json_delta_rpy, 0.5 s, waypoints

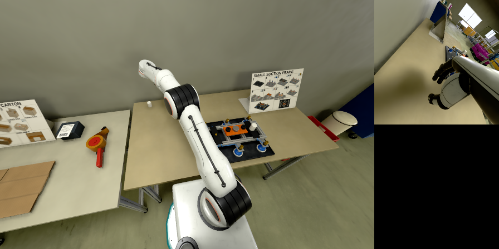R 714 99 123, -1 -1 -100, -22 -97 1, 46, tips 21 33 177, 34 100 178, 9 100 178, -14 57 93, -30 55 84. Base. Camera 17 143 725, 62 -12 -78, -19 -98 0

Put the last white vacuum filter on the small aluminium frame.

{"arm": {"position": {"x": 49.2, "y": 73.9, "z": -9.3}, "rotation": {"roll": 0.4, "pitch": -0.7, "yaw": 23.8}, "grip": 0.33, "thumb": {"thumb_x": -0.3, "thumb_y": 0.0, "thumb_z": -0.1}, "index": {"index_x": 0.0, "index_y": 0.1, "index_z": 0.3}, "middle": {"middle_x": 0.0, "middle_y": 0.1, "middle_z": 0.0}, "ring": {"ring_x": 0.0, "ring_y": 0.1, "ring_z": -0.5}, "little": {"little_x": 0.7, "little_y": 0.2, "little_z": -0.5}}, "base": {"forward": 0.0, "left": -0.1, "turn_left": 0.0}}
